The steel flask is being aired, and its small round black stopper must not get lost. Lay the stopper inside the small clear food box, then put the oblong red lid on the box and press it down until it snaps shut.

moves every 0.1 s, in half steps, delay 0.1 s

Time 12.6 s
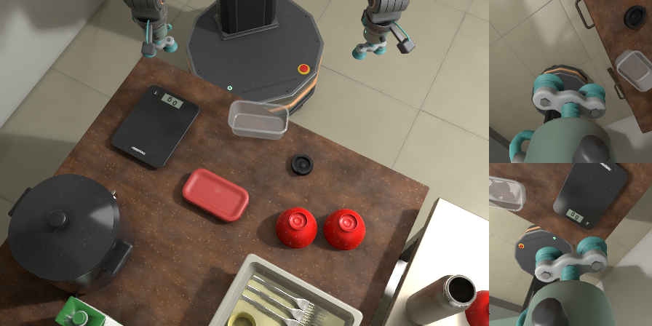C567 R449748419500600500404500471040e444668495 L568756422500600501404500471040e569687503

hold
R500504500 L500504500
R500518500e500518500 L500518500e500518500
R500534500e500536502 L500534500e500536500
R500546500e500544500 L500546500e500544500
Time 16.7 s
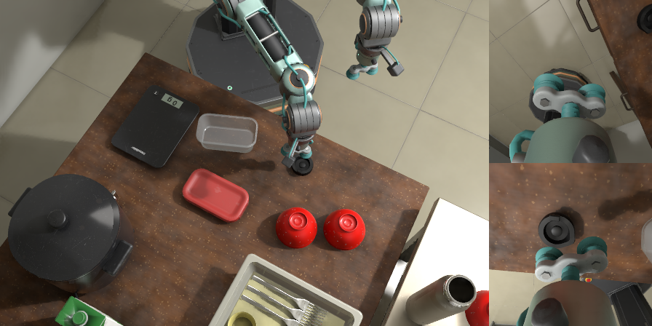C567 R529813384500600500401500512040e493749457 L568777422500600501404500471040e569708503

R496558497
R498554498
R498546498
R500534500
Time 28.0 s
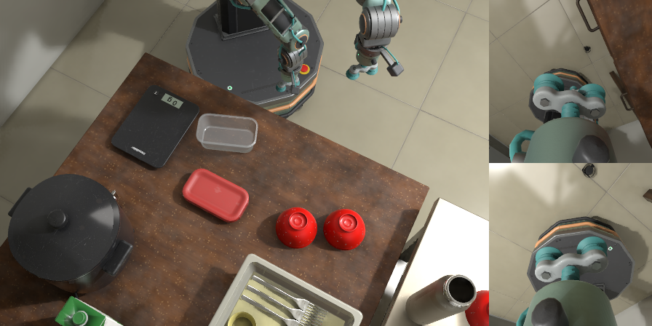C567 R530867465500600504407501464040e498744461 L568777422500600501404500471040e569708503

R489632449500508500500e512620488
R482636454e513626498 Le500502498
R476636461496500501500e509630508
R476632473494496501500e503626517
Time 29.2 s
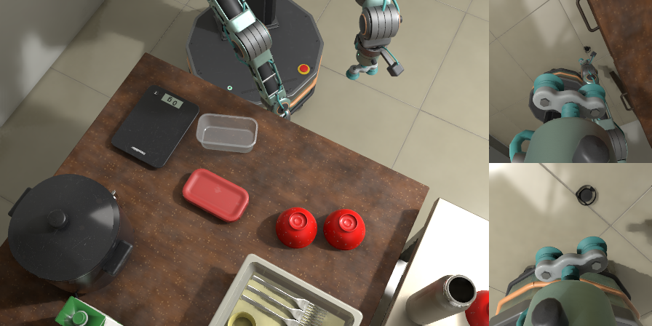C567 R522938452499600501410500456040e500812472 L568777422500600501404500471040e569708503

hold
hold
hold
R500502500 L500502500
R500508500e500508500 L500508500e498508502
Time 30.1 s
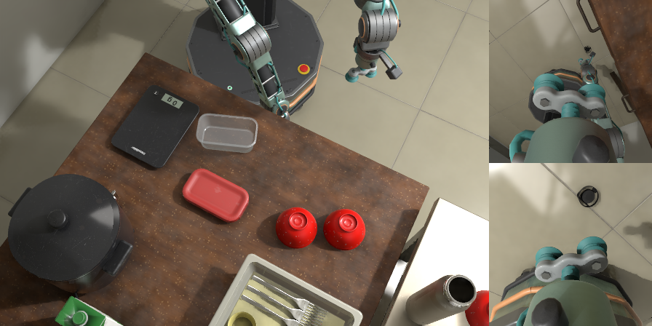C567 R522943453500600500411500455040e500817472 L568781422500600501404500471040e569712503

R500552500e497554506 L500552500e500544498
R500550500e497552506 L500550500e500544498
R502542500e500542502 L500542500e500540500
R500540502e500540500 L500538502e500540500
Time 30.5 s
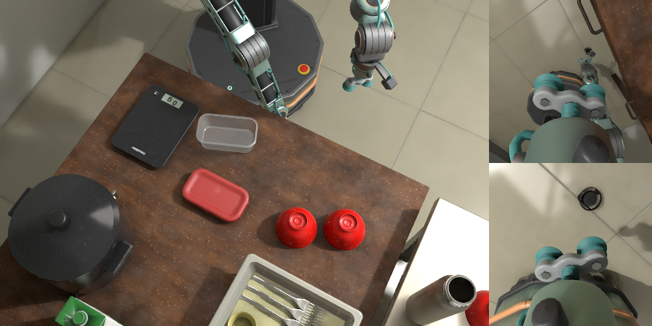C567 R522953452500600500411500455040e500828473 L568792422500600501404500471040e569722503

R500540502e500540500 L498540502e500540500
R500538500e500538498 L500538500e500540500
R500540500e500538500 L500540500e500540500
R500542500e500542502 L500542500e500540500
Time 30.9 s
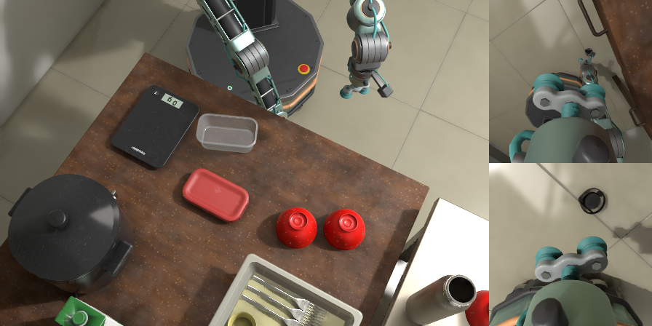C567 R522962453500600500411500455040e500837473 L568801422500600501404500471040e569731503

R500540500e500540500 L500540500e500540500
R500540500e500540500 L500540500e500540500
R500538500e500538498 L500538500e500540500
R500540500e500538500 L500538500e500540500
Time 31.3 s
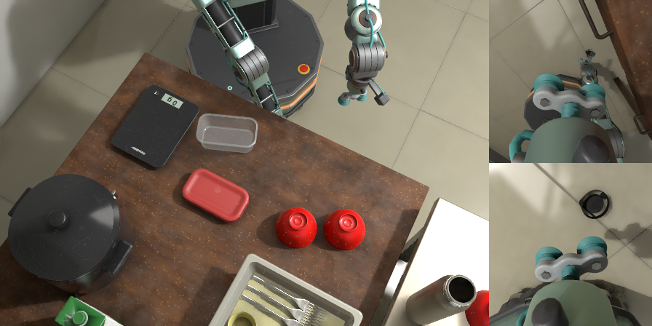C567 R522973453500600500411500455040e500848473 L568811422500600501404500471040e569742503

R500540498e500540500 L500540502e500540500
R500540500e500540500 L500540502e500540500
R500538500e500538498 L500538500e500540500
R500540500e500540500 L500540500e500542500
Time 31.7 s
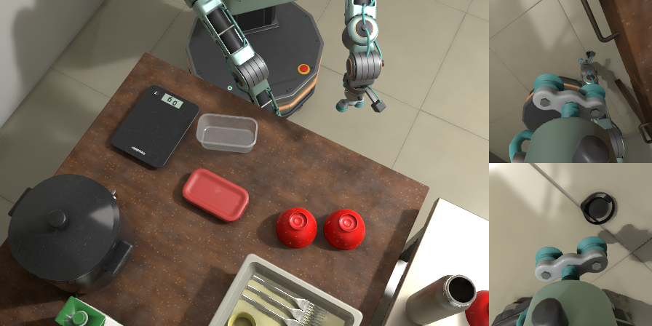C567 R522980452500600500411500455040e500855473 L568819422500600501404500471040e569749503

R500540500e500540500 L500542500e500542500
R500540502e500540500 L500540500e500540500
R500538500e500538500 L500538500e500540500
R500538500e500538498 L500536500e500540500
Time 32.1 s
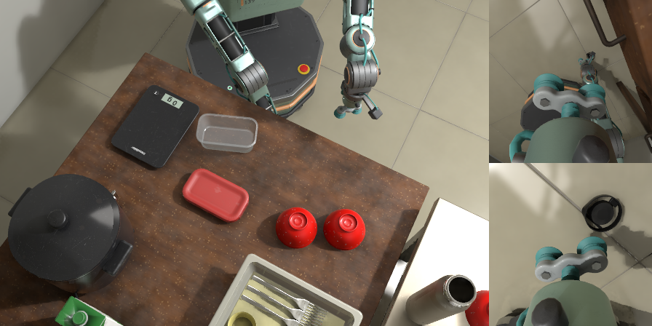C567 R522989453500600500411500455040e500864473 L568828422500600501404500471040e569758503

R500534500e503532494 L500534500e500540502
R500526500e505522493 L500524500e500534502
R502514500e505512497 L500514500e500520502
hold
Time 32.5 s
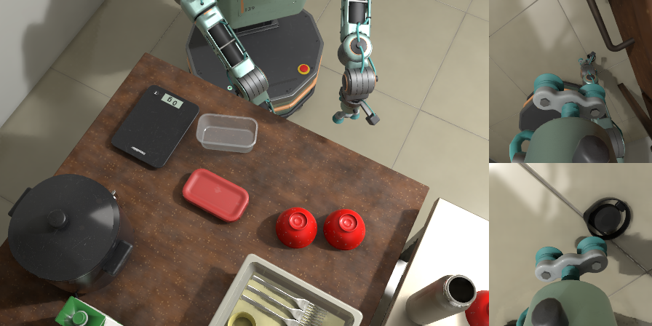C567 R522997453500600500411500455040e500871472 L568835422500600501404500471040e569767503

hold
hold
hold
hold
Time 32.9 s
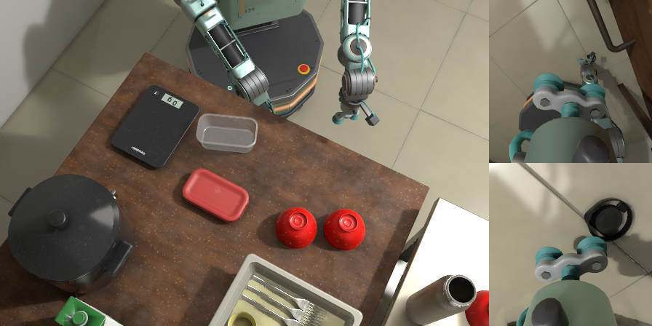C567 R522997453500600500411500455040e500871472 L568836422500600501404500471040e569767503

R487510494498484500460
R476522488498468500500e480522500
R474526487500464500500
R475528490500466500500
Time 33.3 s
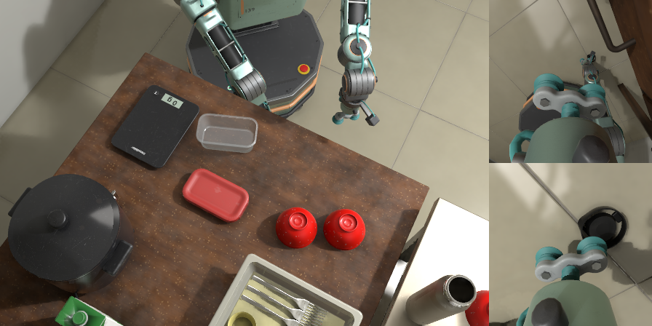C567 R519999451500600500418500442000e498874472 L568836422500600501404500471040e569767503

R477534490500472500500
R483538493500478500500
R491534496
R494528497
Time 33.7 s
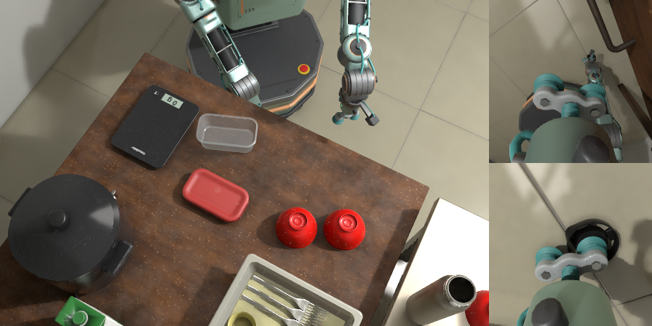C567 R514999449500600500431500427000e493883476 L568836422500600501404500471040e569767503

R498518498498500500500
R500506500
hold
hold
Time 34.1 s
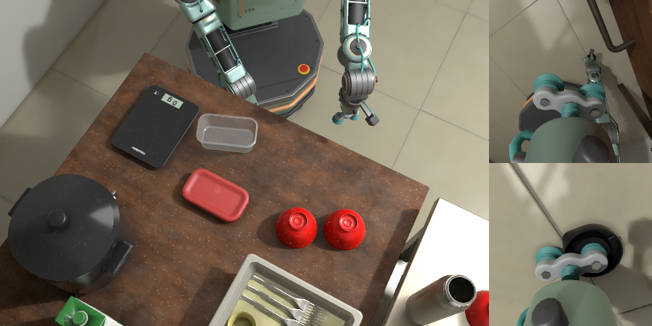C567 R514999449499600499431498427000e490890481 L568836422500600501404500471040e569767503

R504482503503508496500
R508464503503518496500
R517454507505526497500
R524456512505532497500
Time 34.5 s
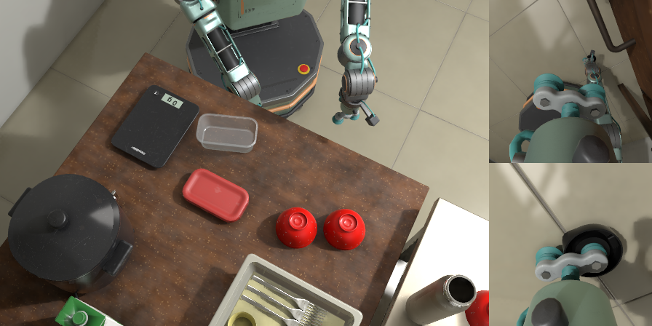C567 R515999449499600498425498434000e494883477 L568836422500600501404500471040e569767503

R532460516503536496500
R534466514503534496500e506468479
R521480510505520497500e495484485
R506494503e493496493
